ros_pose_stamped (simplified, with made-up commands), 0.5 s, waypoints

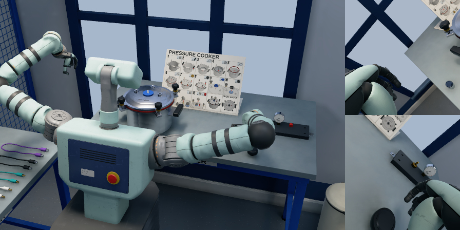R 468 -476 913, 0 -1 -100, 99 -17 0, 36, tips 13 6 94, 13 73 95, 5 36 63. L 474 379 1142, -1 0 -100, -100 0 1, 37, tips 13 -5 95, 13 -73 96, 6 -36 62. Base. Camera -988 -570 1924, 81 26 -52, 30 -96 -1
right_pose: {position: {x: 0.4682, y: -0.4762, z: 0.9125}, orientation: {x: 0.764, y: 0.646, z: -0.003, w: 0.002}}
right_gripper: {position: 0.0363}
right_thumb: {thumb_x: 0.0131, thumb_y: 0.0057, thumb_z: 0.0945}
right_index: {index_x: 0.0129, index_y: 0.0732, index_z: 0.0955}
right_middle: {middle_x: 0.0054, middle_y: 0.0361, middle_z: 0.0627}
left_pose: {position: {x: 0.4741, y: 0.3789, z: 1.1420}, orientation: {x: 0.708, y: -0.706, z: -0.003, w: 0.003}}
left_gripper: {position: 0.0373}
left_thumb: {thumb_x: 0.0129, thumb_y: -0.0048, thumb_z: 0.0953}
left_index: {index_x: 0.0130, index_y: -0.0731, index_z: 0.0961}
left_middle: {middle_x: 0.0056, middle_y: -0.0365, middle_z: 0.0623}
base: {forward: 0.0000, left: 0.0000, turn_left: 0.000}

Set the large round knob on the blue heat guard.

right_pose: {position: {x: 0.4676, y: -0.4772, z: 0.8695}, orientation: {x: 0.764, y: 0.646, z: 0.002, w: 0.000}}
right_gripper: {position: 0.0353}
right_thumb: {thumb_x: 0.0132, thumb_y: 0.0067, thumb_z: 0.0935}
right_index: {index_x: 0.0130, index_y: 0.0717, index_z: 0.0940}
right_middle: {middle_x: 0.0055, middle_y: 0.0360, middle_z: 0.0621}
left_pose: {position: {x: 0.4740, y: 0.3786, z: 1.1415}, orientation: {x: 0.708, y: -0.706, z: -0.004, w: 0.003}}
left_thumb: {thumb_x: 0.0131, thumb_y: -0.0042, thumb_z: 0.0957}
left_index: {index_x: 0.0130, index_y: -0.0731, index_z: 0.0960}
left_middle: {middle_x: 0.0057, middle_y: -0.0365, middle_z: 0.0617}
